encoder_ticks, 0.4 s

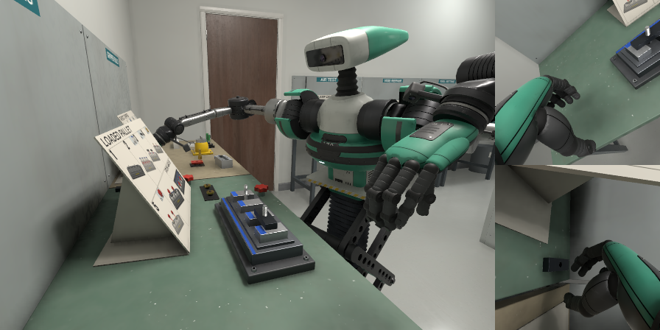R joints 125 80 -126 91 75 -29 -22, 611 -503 64, 37 -46 -81, 84 55 7, 36, tips 15 22 124, 23 72 126, 6 72 125, -10 40 66, -22 39 59. L joints 143 97 -112 122 93 -73 7, 440 345 171, 0 0 -100, -94 35 0, 72, tips 15 -3 125, 21 -90 125, 4 -91 126, -13 -91 122, -28 -92 108. Torso joints 208. Base. Camera 825 486 335, -58 -77 -26, -80 60 0
3475,2956,618,3081,2898,1719,1794,36,15,22,124,23,72,126,6,72,125,-10,40,66,-22,39,59,3676,3148,770,3440,3104,1218,2131,72,15,-3,125,21,-90,125,4,-91,126,-13,-91,122,-28,-92,108,208,0,0,2048

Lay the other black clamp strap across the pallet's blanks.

3453,2927,615,3050,2907,1750,1800,35,15,22,124,23,72,125,6,72,125,-10,41,66,-22,39,60,3675,3148,769,3440,3105,1218,2130,72,15,-3,125,21,-90,125,4,-91,126,-13,-91,122,-28,-92,108,208,0,0,2048
